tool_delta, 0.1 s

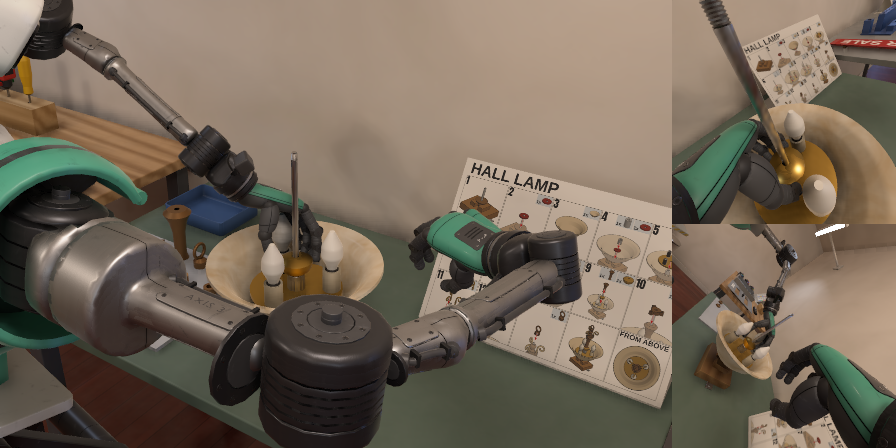R 138 513 826, -10 81 57, -62 -50 60, 28, tips 15 25 124, 24 68 125, 6 69 125, -10 40 66, -21 39 60. L -59 610 1016, 20 92 -34, -86 0 -51, 51, tips 16 -14 124, 21 -81 126, 4 -80 126, -12 -75 122, -28 -77 109. Base. Camera 1504, 1 47 88, 100 -1 0

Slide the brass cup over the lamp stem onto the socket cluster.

R500500500500500500501t500500500i500500500m500500500r500500500l500500500 L509499485500500500504t500502500i500497500m500497500r500496500l500496500 B500500500
